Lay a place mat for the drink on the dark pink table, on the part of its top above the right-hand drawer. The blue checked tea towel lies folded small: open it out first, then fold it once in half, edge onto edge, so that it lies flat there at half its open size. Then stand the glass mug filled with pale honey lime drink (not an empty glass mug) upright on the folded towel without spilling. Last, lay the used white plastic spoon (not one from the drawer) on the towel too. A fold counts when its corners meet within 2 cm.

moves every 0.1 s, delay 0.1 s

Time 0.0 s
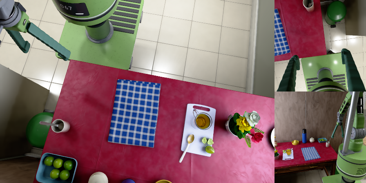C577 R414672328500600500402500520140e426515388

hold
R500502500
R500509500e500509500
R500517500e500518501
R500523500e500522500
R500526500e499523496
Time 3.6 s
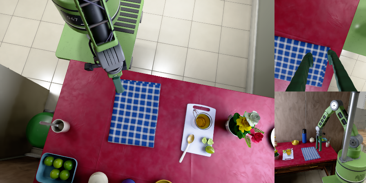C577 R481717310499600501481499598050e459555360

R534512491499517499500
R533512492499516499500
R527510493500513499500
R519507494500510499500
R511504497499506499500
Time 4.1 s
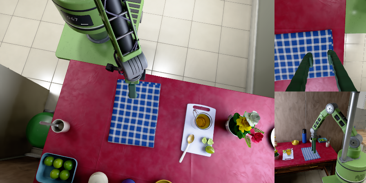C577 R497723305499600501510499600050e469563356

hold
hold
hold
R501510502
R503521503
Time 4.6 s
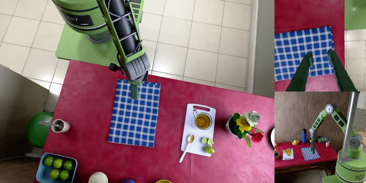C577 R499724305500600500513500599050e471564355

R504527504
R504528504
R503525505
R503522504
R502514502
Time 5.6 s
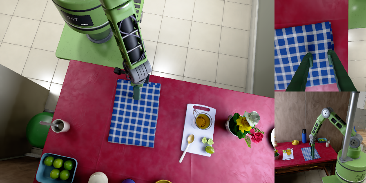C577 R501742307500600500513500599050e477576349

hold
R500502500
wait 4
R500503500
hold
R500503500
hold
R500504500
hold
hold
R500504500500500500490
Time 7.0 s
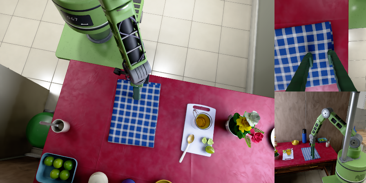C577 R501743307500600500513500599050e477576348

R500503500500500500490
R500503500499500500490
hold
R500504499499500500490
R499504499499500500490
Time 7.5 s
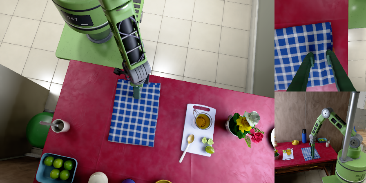C577 R501743308500600500513499599041e477576348

R499504499499500501490
R500504500500500501490
R500504500500500500490
R499504499499500500490
R499504499499500500490
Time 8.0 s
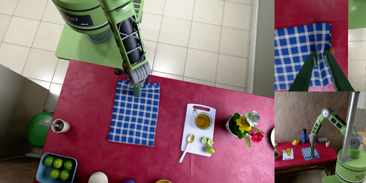C577 R501743308500600501513499599020e477576348

R500504499499500500491
R500504499499500500494
hold
hold
hold
hold
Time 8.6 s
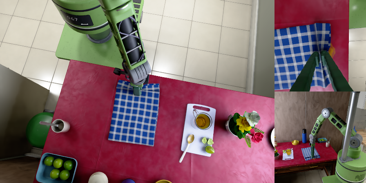C577 R501743307500600500513500599005e477576348

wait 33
R499497500
R499485498
R499476497500500500495
R499473497
R500480497
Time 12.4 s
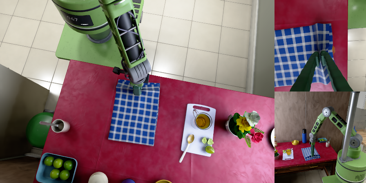C577 R501737306500600499513500599003e475572350

R500491499
hold
hold
hold
hold
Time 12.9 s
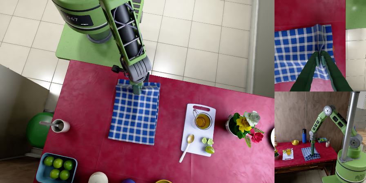C577 R501731306500600500513500599002e474569352

hold
hold
hold
hold
hold
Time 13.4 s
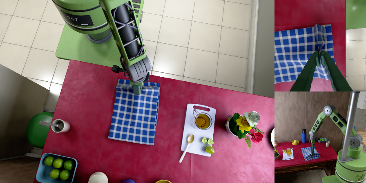C577 R501731306500600500513500599002e474569352

R500500500
hold
hold
hold
hold
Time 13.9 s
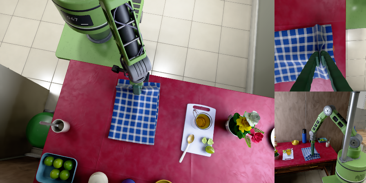C577 R501732306500600500513500599002e474569352

hold
hold
hold
hold
hold
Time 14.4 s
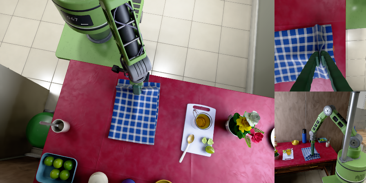C577 R501732306500600500513500599002e474569352

hold
hold
hold
hold
hold
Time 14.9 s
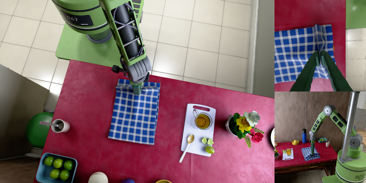C577 R501732306500600500513500599002e474569352

hold
hold
hold
hold
hold
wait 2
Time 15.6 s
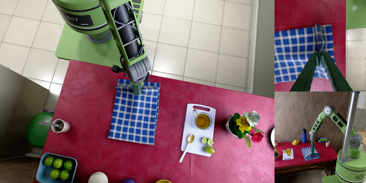C577 R501732306500600500513500599002e474569352

hold
hold
hold
hold
hold
hold
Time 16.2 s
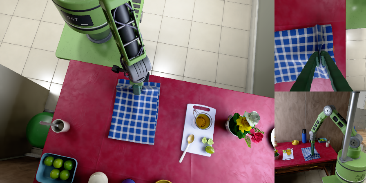C577 R501732306500600500513500599002e474569352

hold
hold
hold
hold
hold
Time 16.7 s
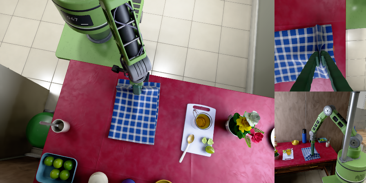C577 R501732306500600500513500599002e474569352

hold
hold
hold
hold
hold
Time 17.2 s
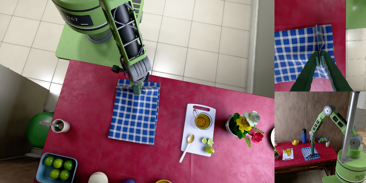C577 R501732306500600500513500599003e474569352

hold
hold
hold
hold
hold
hold
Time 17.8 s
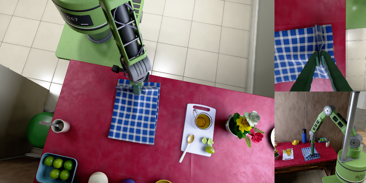C577 R501732306500600500513500599003e474569352

hold
hold
hold
hold
hold
hold
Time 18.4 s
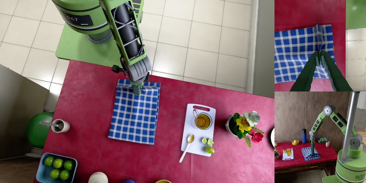C577 R501732306500600500513500599003e474569352

hold
hold
hold
hold
hold
hold
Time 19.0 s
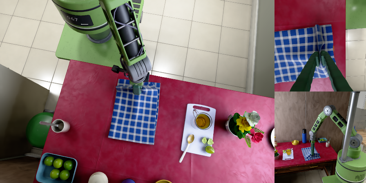C577 R501732306500600500513500599003e474569352

hold
hold
hold
hold
hold
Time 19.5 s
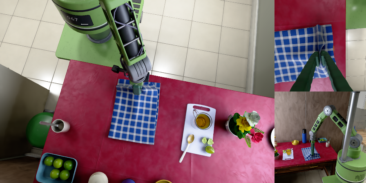C577 R501732306500600500513500599003e474569352

hold
hold
hold
hold
hold
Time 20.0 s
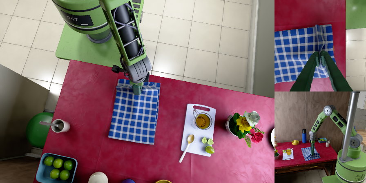C577 R501732306500600500513500599003e474569352

hold
hold
hold
hold
hold
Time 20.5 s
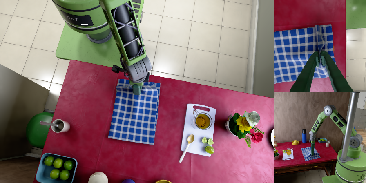C577 R501732306500600500513500599003e474569352

hold
hold
hold
hold
hold
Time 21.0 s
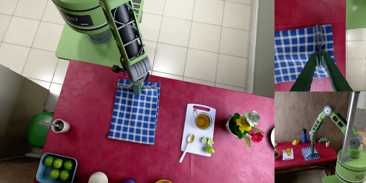C577 R501732306500600500513500599003e474569352

hold
hold
hold
hold
hold
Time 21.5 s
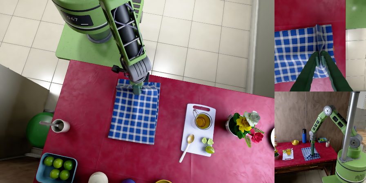C577 R501732306500600500513500599003e474569352

hold
hold
hold
R499488492
R498476483
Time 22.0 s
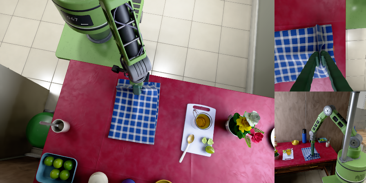C577 R501732306500600500513500599003e474569352

R497465476
R496460472
R496456471
R496455472
R497455473
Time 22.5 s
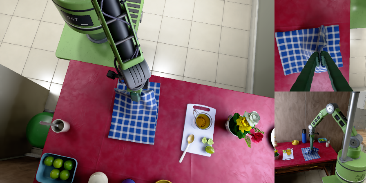C577 R499713293501600500513500599003e467563355

R498454476
R498452479
R499451482
R501450485
R502449488
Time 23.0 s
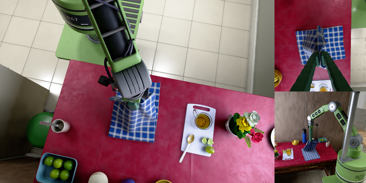C577 R498686280501600500513500599003e462558358

R502448490
R503448491
R504448493
R506449495
R508450497500496499500
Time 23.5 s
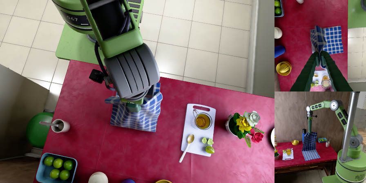C577 R499657275500600499513501599003e460554361

R510451499499491498500
R512452501498487497500
R513452503498484495500
R514453505498483495500
R515454506498483495500
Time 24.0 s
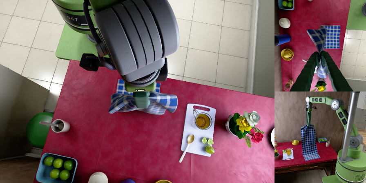C577 R505630275505600497494503600003e460552365

R517455507497482495500
R519456507497482494500
R522459508498483494500
R525465509498483495500
R525474508497482496500
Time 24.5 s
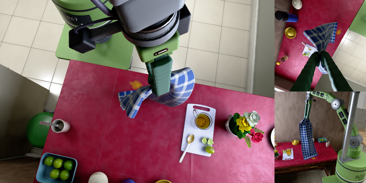C577 R515605279516599495463511592003e461551366

R522481506495483496500
R521486505494483496500
R521488506494483496500
R523491505494483496500
R523492505494483496500
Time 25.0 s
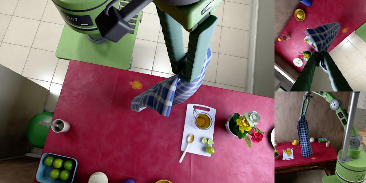C577 R527594283524597493436522574003e464552367

R524493505494483497500
R526494506494483497500
R527495506494483496500
R526494506494483496500
R525494506494483496500
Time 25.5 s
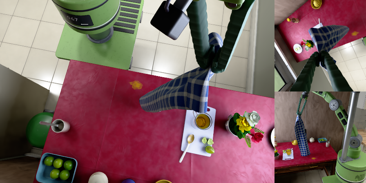C577 R541591286533594491418533547003e467552368

R525495505494484496500
R521496505495486497500
R515497504496490498500
R508498502498495499500
hold
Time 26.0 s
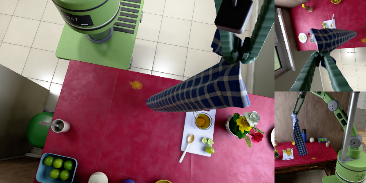C577 R553589289540591491411540519003e471554368

hold
hold
hold
hold
hold
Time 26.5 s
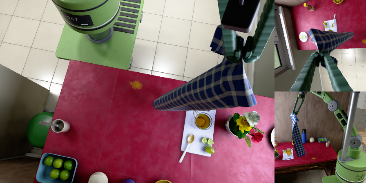C577 R554588289540591492411541518003e471554368

R489507502
R477516504
R466522507
R461528508
R460531508500500502500
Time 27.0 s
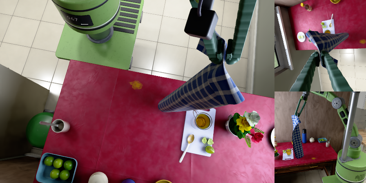C577 R545595290541591492411541518003e462546376

R460532508
R461535508501500504500
R461535508501500504500
R462534507501500504500
R462534507501500504500
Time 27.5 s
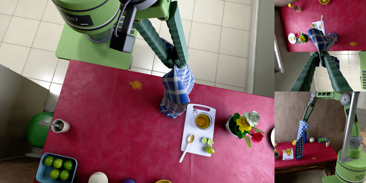C577 R523613295538592492410539518003e450537388

R462535508501500504500
R462534508500500504500
R462534508500500504500
R462534508501500504500
R462535507501500504500
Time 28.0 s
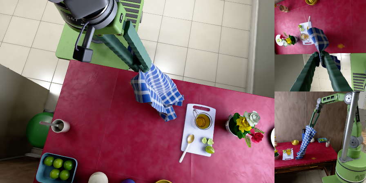C577 R502632299534594492408535518003e443534394

R462534507501500504500
R462534508
R462534507500500504500
R462534507500500504500
R462535508501500504500
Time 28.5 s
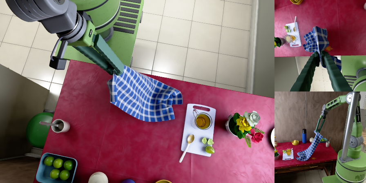C577 R481651303530595494407530518003e439534394

R462535508501501504500
R462535507501500505500
R462535508501500505500
R463535507501500505500
R463535507500500506500
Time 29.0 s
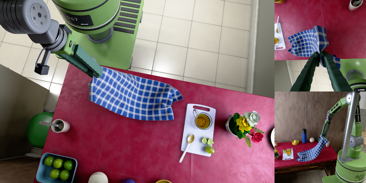C577 R460671307524597496405525519003e435535390

R463536508500500506500
R462535508501500506500
R462535507501501506500
R463536507501501506500
R463535507500500505500
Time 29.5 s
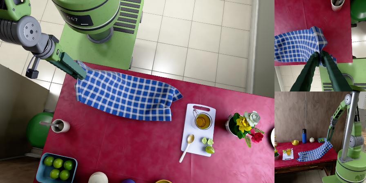C577 R440691311517599497403517519003e430539380

R462535507500500505500
R463535508501500505500
R463535507501500506500
R462535507500500506500
R462535508500500506500
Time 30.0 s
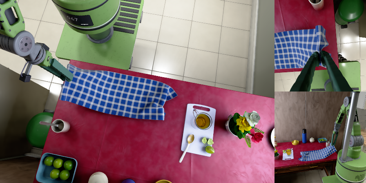C577 R419710315509600499402509519003e422547367

R463535508500501506500
R466534507501501505500
R469532506501500505500
R474529505
R480526504
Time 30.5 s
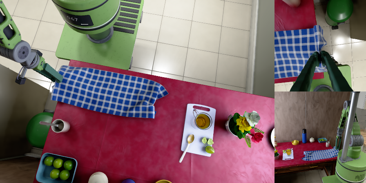C577 R400729319502600500402502520003e410558355

R484524503
R486520503
R492511502
hold
R500500500
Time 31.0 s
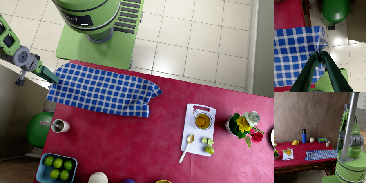C577 R391741321501600500402501519003e403567349

hold
hold
hold
hold
hold
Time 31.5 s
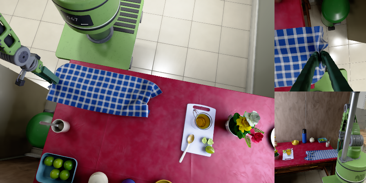C577 R391741321500600500402500519003e403567349

hold
hold
hold
hold
hold
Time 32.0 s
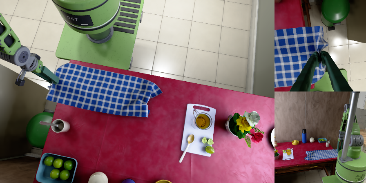C577 R391741321500600500402500519003e403567349

hold
hold
hold
hold
hold
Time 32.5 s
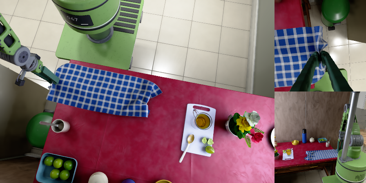C577 R391741321500600500402500519003e403567349

hold
hold
hold
hold
hold
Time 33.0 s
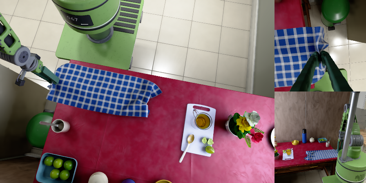C577 R391741321500600500402500519003e403567349

hold
hold
hold
hold
hold
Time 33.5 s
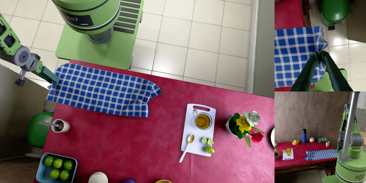C577 R391741321500600500402500519003e403567349

hold
hold
hold
hold
hold
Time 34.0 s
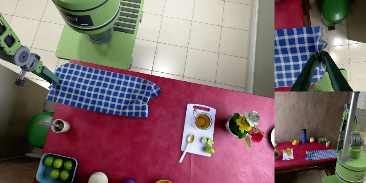C577 R391741321500600500402500519003e403567349

hold
hold
hold
hold
hold
hold
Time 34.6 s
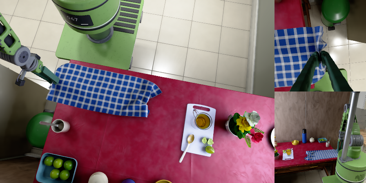C577 R391741321500600500402500519003e403567349

hold
hold
hold
hold
hold
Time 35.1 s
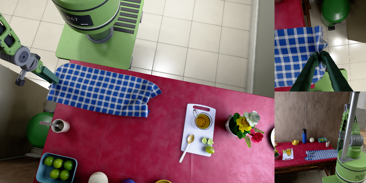C577 R391741321500600500402500519003e403567349

hold
hold
hold
hold
hold
hold
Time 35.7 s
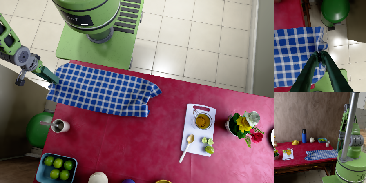C577 R391741321500600500402500519003e403567349

hold
hold
hold
hold
hold
